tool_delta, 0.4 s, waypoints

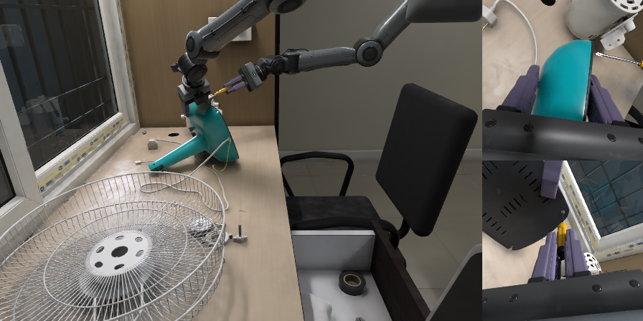R -56 253 1255, -86 33 -39, -45 -85 28, 12. L -169 295 1144, -11 76 64, 84 -27 46, 60. Base. Camera 461, -1 40 92, 100 3 0

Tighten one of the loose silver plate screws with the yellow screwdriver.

R499500496498500400488 L493505505496499499464 B500500500
